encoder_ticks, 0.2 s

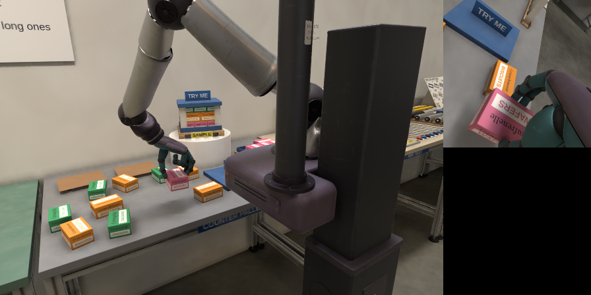R joints -72 52 -41 99 5 65 129, 399 194 942, 0 0 -100, -11 -99 0, 53, tips 15 11 124, 24 79 125, 7 79 125, -10 43 56, -22 42 51. Torso joints 757. Base. Camera -392 490 1275, 82 -49 -29, -52 -86 -3
1231,2636,1587,3171,2108,2790,3520,53,15,11,124,24,79,125,7,79,125,-10,43,56,-22,42,51,757,0,0,2048

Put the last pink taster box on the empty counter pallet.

1263,2591,1557,3257,2034,2675,3413,38,15,24,123,23,73,125,6,73,124,-10,43,55,-21,41,51,757,0,0,2048
